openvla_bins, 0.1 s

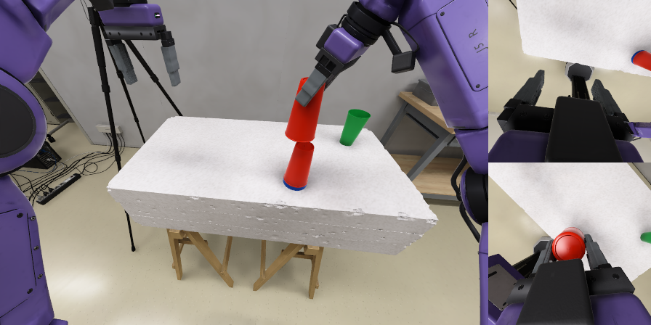R 147 -153 391, -32 49 81, 67 -50 56, 57. L -204 -188 394, 0 75 67, 99 8 -9, 94. Camera 1478, 0 -75 -67

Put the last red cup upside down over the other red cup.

131 131 131 128 128 128 149 128 128 128 128 128 128 255
